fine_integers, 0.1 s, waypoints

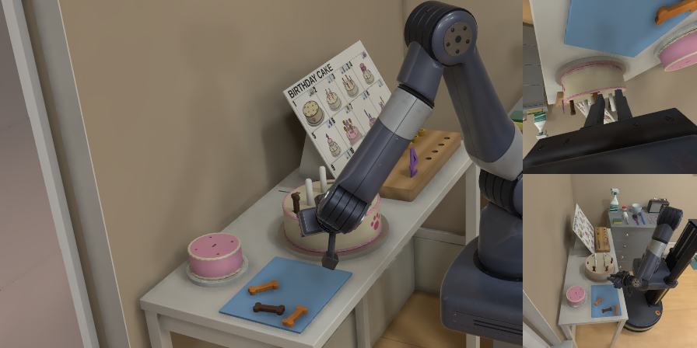R 399 172 954, 55 -62 -56, 74 68 -2, 21. Base. Camera -323 1450 1740, 50 -76 -41, -85 -51 -11
39857,17176,95355,8782,20192,-4907,2139,0,0,0

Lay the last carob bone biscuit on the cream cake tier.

40655,19359,95453,7482,21019,-3911,2139,-5,-17,-8
